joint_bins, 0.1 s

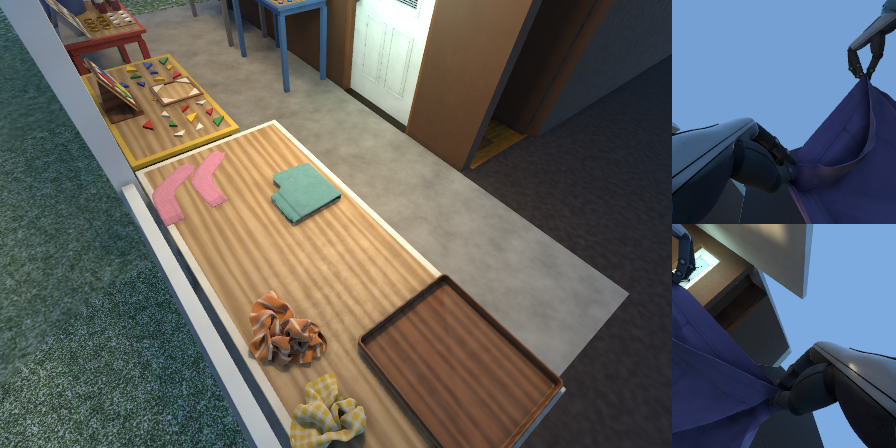R joints 82 51 -56 117 43 -60 48, 550 -161 1432, 61 22 -76, 72 27 65, 0, tips 15 39 125, 22 49 125, 3 48 126. L joints 57 27 -10 111 53 -76 4, 548 168 1431, 54 -36 -76, -63 43 -65, 0, tips 17 -43 123, 21 -56 126, 5 -53 125. Torso joints 501. Base. Camera -133 920 1970, 42 48 -77, 78 -62 4

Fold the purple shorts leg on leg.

128 128 128 128 128 128 128 0 128 128 128 128 128 128 128 128 128 128 128 128 128 128 128 128 0 128 128 128 128 128 128 128 128 128 128 131 128 129
